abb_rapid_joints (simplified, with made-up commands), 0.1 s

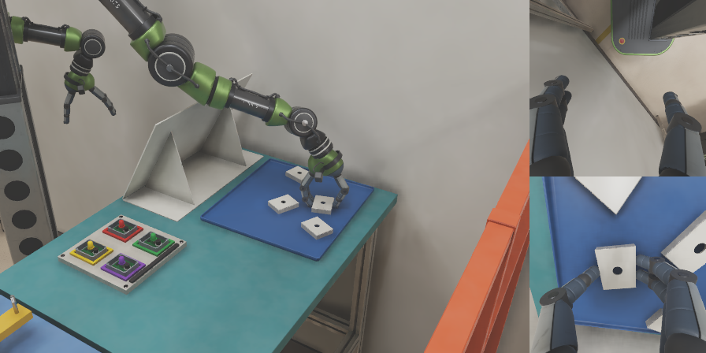R joints 16 30 38 -22 -31 -148, 644 -406 882, 0 0 -100, -84 55 0, 49, tips 0 -34 146, 12 32 147, -12 32 146. L joints -4 -49 124 0 -108 -1, 100 219 945, 12 -1 -99, -99 9 -12, 126, tips 0 75 145, 12 -74 147, -12 -74 147. Torso joints 832. Base. Camera 74 -1545 1695, 29 81 -50, 94 -33 1
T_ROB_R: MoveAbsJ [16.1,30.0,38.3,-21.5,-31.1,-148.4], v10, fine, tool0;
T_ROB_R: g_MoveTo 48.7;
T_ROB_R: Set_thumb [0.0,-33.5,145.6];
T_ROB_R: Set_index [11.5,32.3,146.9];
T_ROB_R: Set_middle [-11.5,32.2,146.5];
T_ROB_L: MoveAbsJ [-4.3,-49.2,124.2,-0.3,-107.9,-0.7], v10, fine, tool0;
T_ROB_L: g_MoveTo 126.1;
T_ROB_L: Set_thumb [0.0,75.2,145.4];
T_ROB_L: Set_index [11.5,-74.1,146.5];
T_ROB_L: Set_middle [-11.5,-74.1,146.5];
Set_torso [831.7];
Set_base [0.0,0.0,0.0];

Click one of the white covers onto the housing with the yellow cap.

T_ROB_R: g_MoveTo 31.6;
T_ROB_R: Set_thumb [0.0,-16.2,140.6];
T_ROB_R: Set_index [11.5,18.9,143.8];
T_ROB_R: Set_middle [-11.5,19.4,143.5];
Set_base [0.0,-0.1,0.0];
